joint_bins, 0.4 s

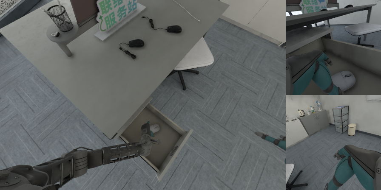R joints -26 33 33 142 22 -89 101, 397 -458 1004, 60 26 -76, 14 -96 -22, 96, tips 15 -12 123, 21 106 124, 4 106 125, -13 107 122. L joints 4 10 -66 73 -40 -59 128, 356 -7 574, 22 -31 -92, -82 -57 0, 57, tips 15 3 125, 15 -96 125, 6 -43 71, -10 -41 62. Torso joints 371. Base. Head 16 67. Camera 216 17 1511, 38 11 -92, 28 -96 0

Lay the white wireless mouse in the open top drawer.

128 128 128 128 128 128 128 255 128 128 128 128 128 128 128 128 128 128 128 128 123 146 132 193 145 92 94 152 128 128 128 128 128 128 128 128 129 128 128 129 128 128 128 128 128 128
